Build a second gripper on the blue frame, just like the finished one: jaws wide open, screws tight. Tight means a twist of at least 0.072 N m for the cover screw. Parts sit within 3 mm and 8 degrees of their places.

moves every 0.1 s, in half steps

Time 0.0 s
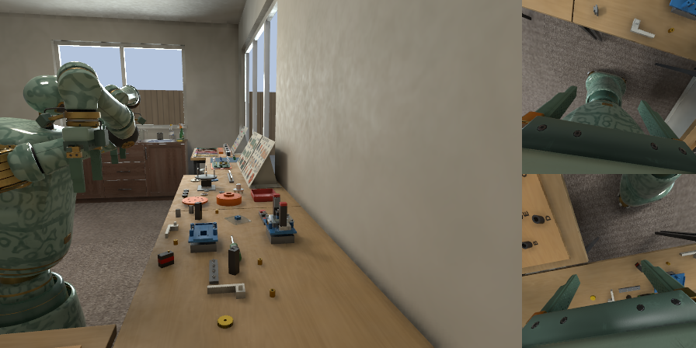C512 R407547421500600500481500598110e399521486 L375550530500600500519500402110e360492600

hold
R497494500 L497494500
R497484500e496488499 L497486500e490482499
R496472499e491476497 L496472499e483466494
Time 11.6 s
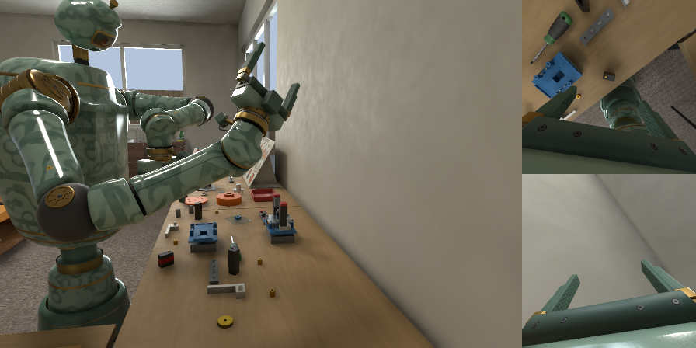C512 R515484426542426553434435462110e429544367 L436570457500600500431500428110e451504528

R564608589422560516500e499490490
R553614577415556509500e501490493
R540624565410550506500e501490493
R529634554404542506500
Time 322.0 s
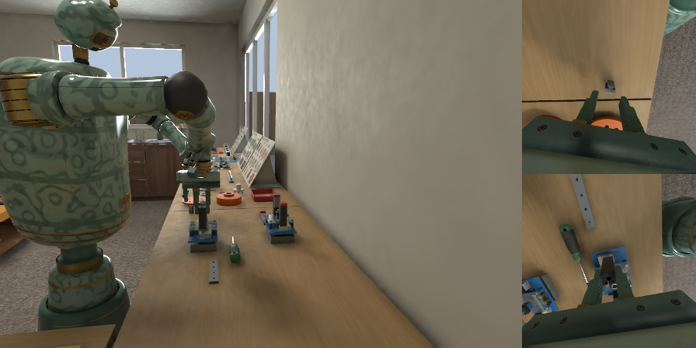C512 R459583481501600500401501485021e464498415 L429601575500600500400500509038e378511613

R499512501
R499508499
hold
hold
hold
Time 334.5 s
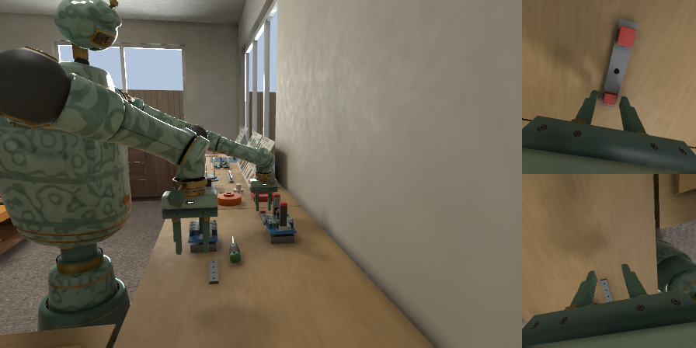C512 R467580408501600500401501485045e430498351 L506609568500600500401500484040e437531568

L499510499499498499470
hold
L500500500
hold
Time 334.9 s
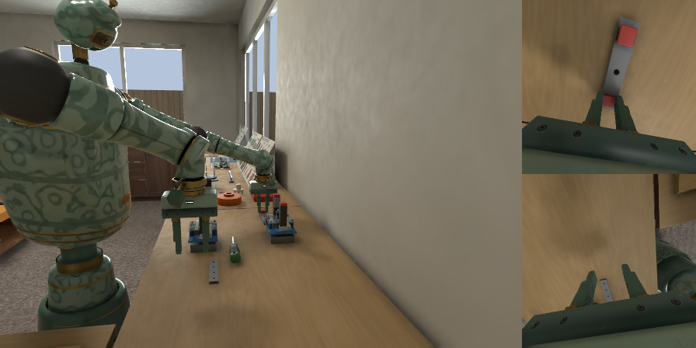C512 R467580408501600500401501485045e430498351 L506610568500600499401500483021e437532567

L501494501
L500470500
L499438496
L490406485e483458560
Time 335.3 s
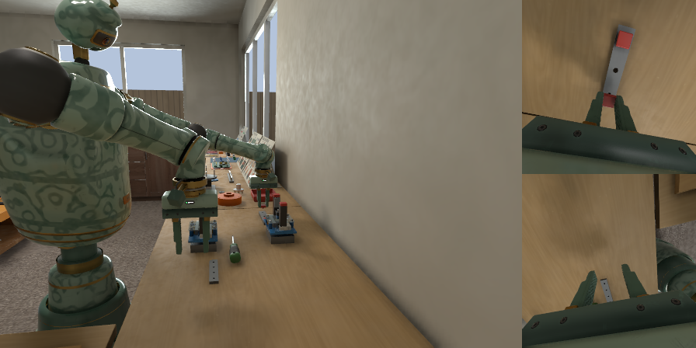C512 R467580408501600500401501485045e430498351 L506602568501600500401501483021e436529572

L477388472
L456390451500502503500
L440404432
L432424418
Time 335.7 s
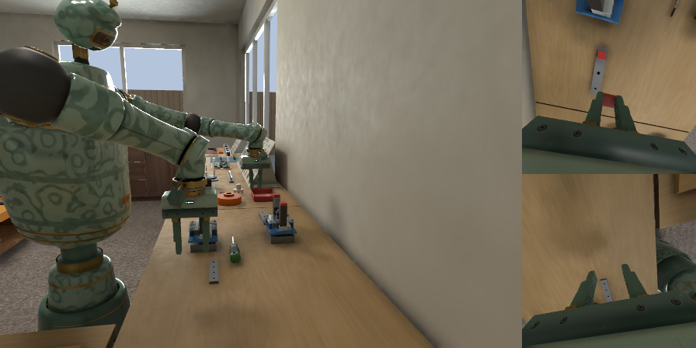C512 R467580408501600500401500485045e430498351 L497580556501600500401501484021e431520585

L427440411
L423456407
L419468403
L415476402
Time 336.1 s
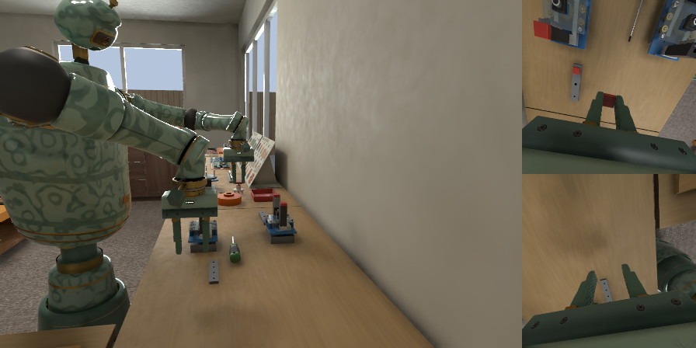C512 R467580408501600500401500485045e430498351 L483572539501600500401501484021e429515588

L415482402
L415490402
L416496403
L422506411
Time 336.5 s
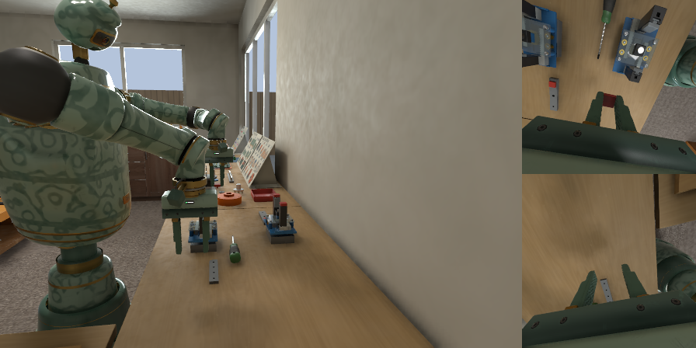C512 R467580408501600500401501485045e430498351 L463570515500600500401500484021e434513583

L432514424
L454526449
L476532473
L490522490
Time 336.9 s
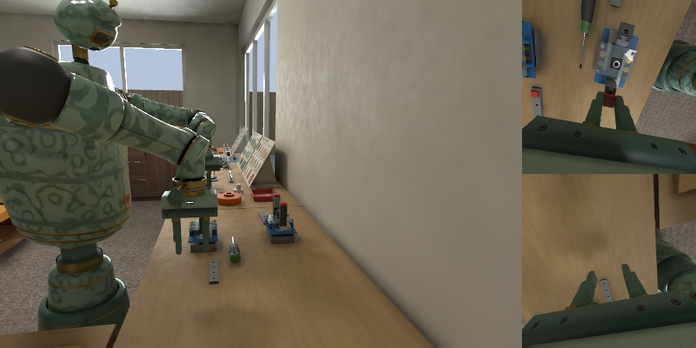C512 R467580408501600500401501485045e430498351 L455575506500600500401500484021e438515576

L497508497
hold
hold
L499506501500498497500
L499512501
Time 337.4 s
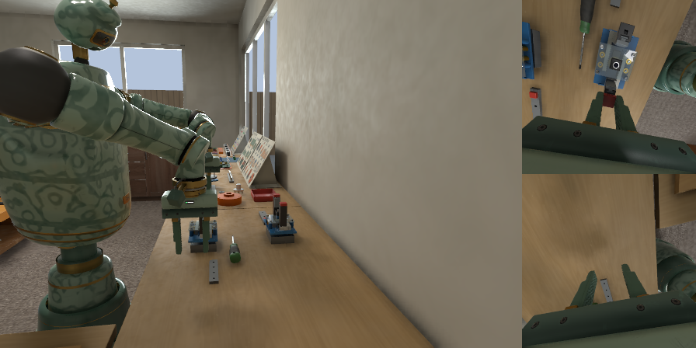C512 R467580408501600500401501485045e430498351 L455576506500600500401500484021e438517576

L500516500
L500514500500498500500
L499508499
hold
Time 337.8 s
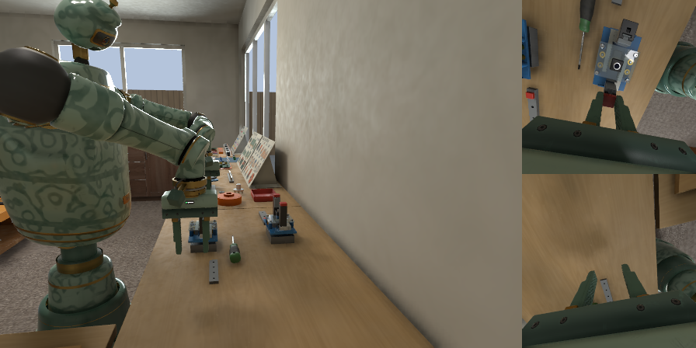C512 R467580408501600500401501485045e430498351 L455579506501600500402501482021e437518576

hold
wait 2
L500500500
L500504500
L500508500
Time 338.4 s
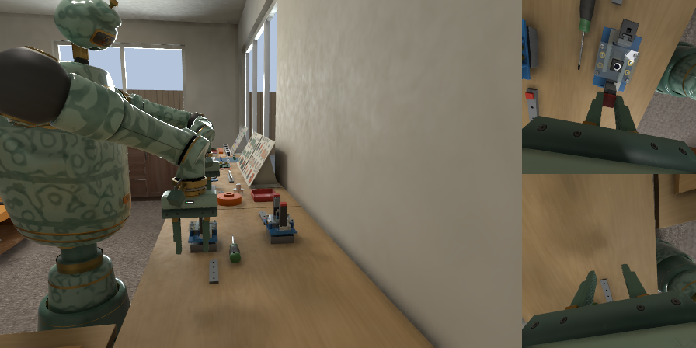C512 R467580408501600500401501485045e430498351 L455580506501600500402501482021e437519576

L499504501
L496498501
L497494500
L499492499
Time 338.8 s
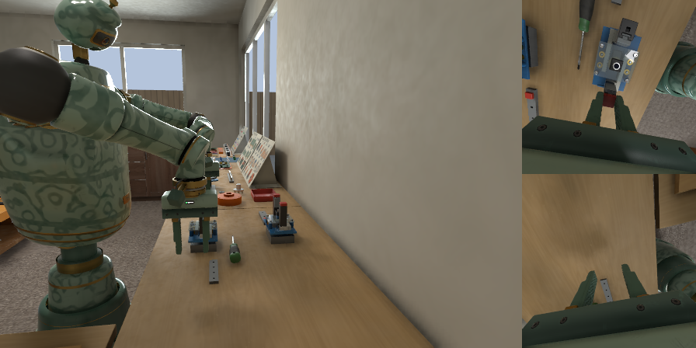C512 R467580408501600500401501485045e430498351 L455580506501600500402501482021e437519576

hold
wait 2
L497502500
L496506501500500500515
L497504500500500500511
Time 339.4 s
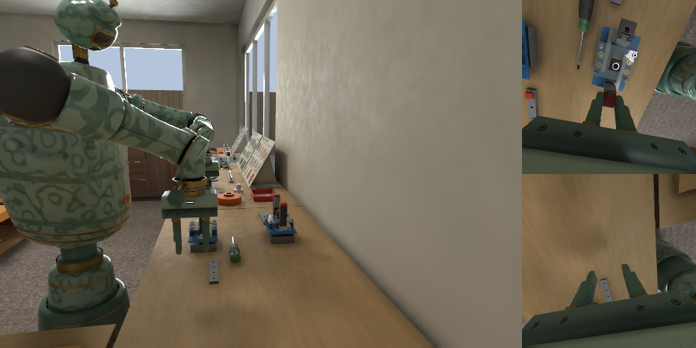C512 R467580408501600500401501485045e430498351 L455580506501600500402501482029e437519576

hold
hold
L499496501
L499472501
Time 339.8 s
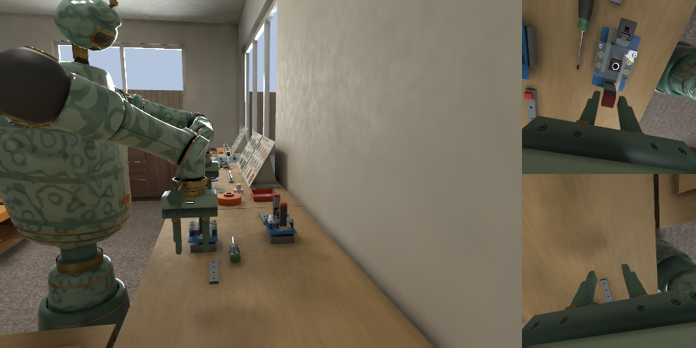C512 R467580408501600500401501485045e430498351 L455580506501600500402501482032e437519576

L504442504
L527420518500502500500
L553416535500502500505
L577438553
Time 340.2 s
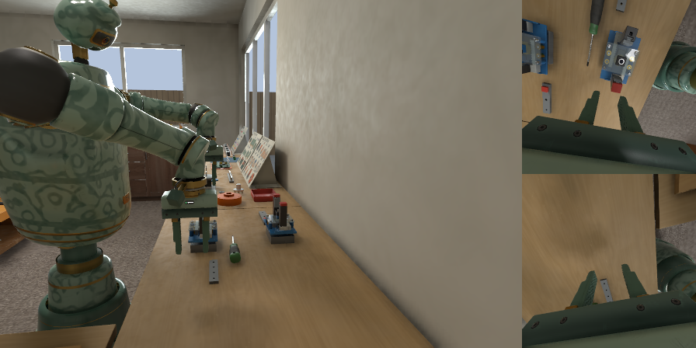C512 R467580408501600500401501485045e430498351 L460565510501600500401501483037e438508579

L592466566501502501500
L602492570
L604508569500502500500
L604524569
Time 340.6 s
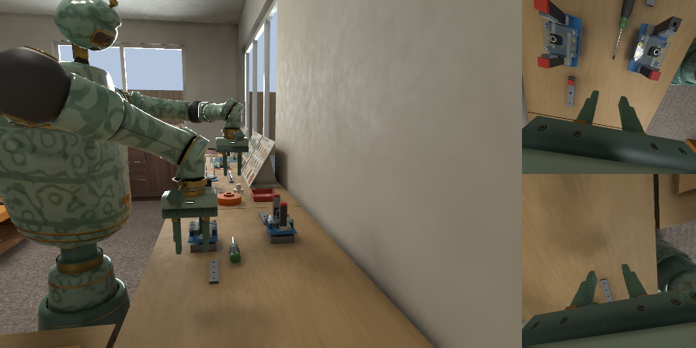C512 R467580408501600500401501485045e430498351 L478561522500600500401500484037e436507581

L601540569501502499503
L592560563
L581578557
L565596548500502497500
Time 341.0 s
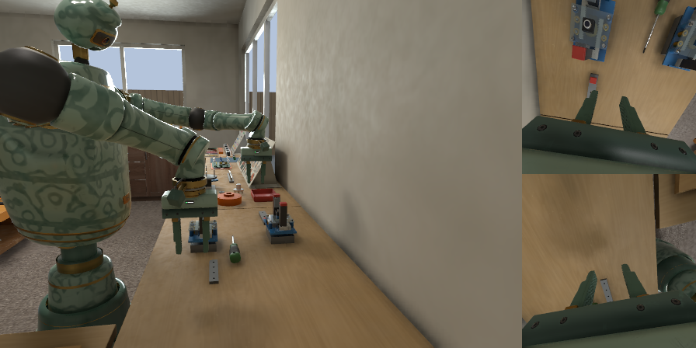C512 R467580408501600500401501485045e430498351 L501573538499600499401499485040e439515575

L550610538
L533614524
L520606514503502497500
L509588506
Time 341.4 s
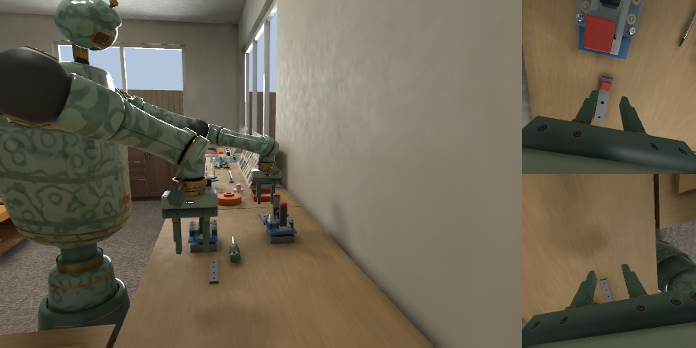C512 R467580408501600500401501485045e430498351 L509596544499600499401499487040e441526564

L503566500
L500536500
hold
L500502500
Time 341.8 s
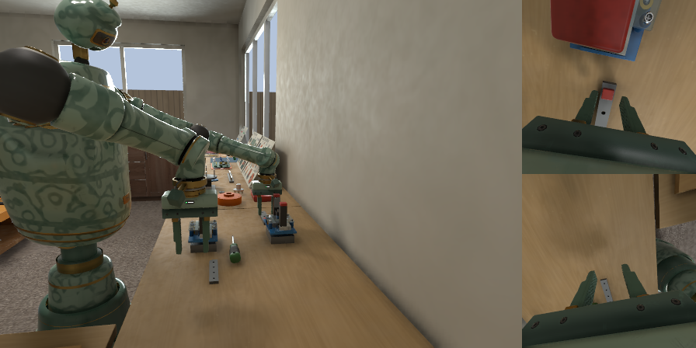C512 R467580408501600500401501485045e430498351 L509604544500600500401500487040e441530560

hold
hold
L501510499500496500500
L503518500500494500500
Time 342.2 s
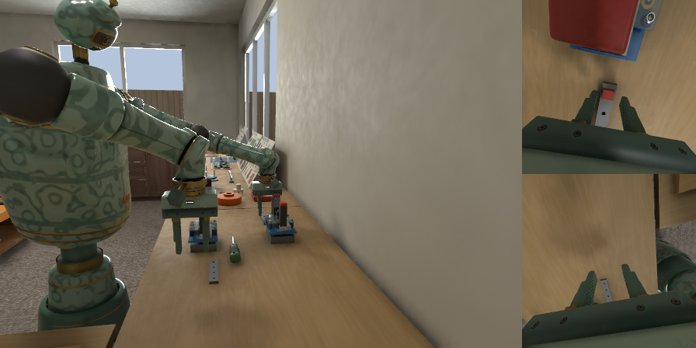C512 R467580408501600500401501485045e430498351 L509606544500600500401500486040e441530559

L503522500
L503520500
L500514500
L499508501501500499470
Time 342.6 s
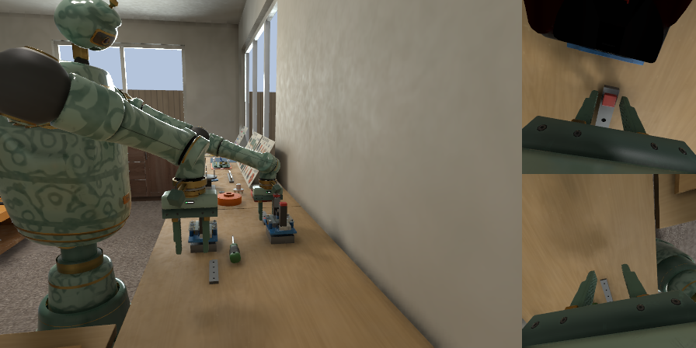C512 R467580408501600500401501485045e430498351 L510610544500600500401500484040e442532554

L499504501
L499502501500500500500
hold
L500494500
